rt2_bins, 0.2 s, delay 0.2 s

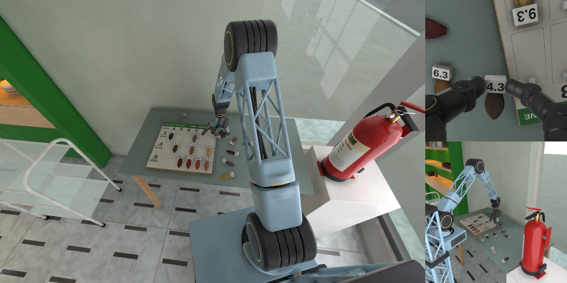R 721 -23 67, 0 0 -100, 58 81 0, 22, tips 0 -25 175, 30 103 173, 0 21 177, -30 103 173. Camera 14 186 916, 61 -14 -78, -23 -97 0

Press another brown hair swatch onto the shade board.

0 132 159 128 129 129 61 242 128 128 128 128 126 129 128 128 128 128 128 128
